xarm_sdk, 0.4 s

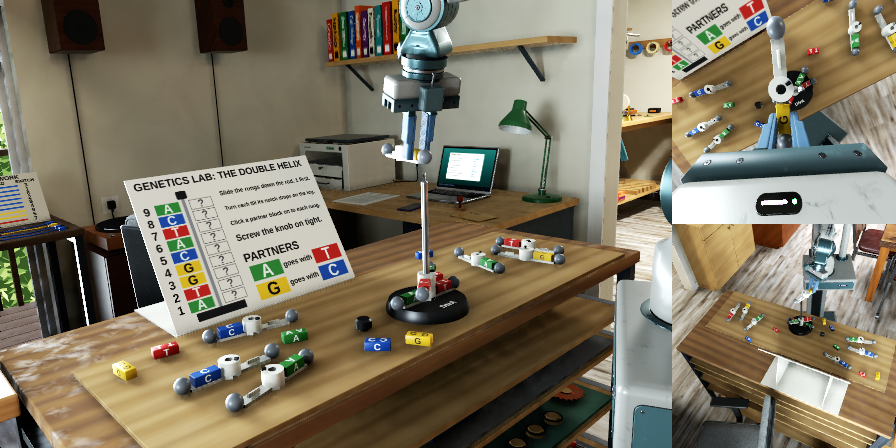R 473 -103 301, 18 -19 -97, -73 -68 0, 17. Camera 182 803 401, 43 -88 -22, -90 -43 -6
arm.set_servo_cartesian([473.2, -103.1, 301.4, 179.8, -15.1, -46.9])
arm.set_gripper_position(134)

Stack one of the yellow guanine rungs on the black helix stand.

arm.set_servo_cartesian([481.6, -83.7, 296.4, 180.2, -15.1, -42.2])
arm.set_gripper_position(3)
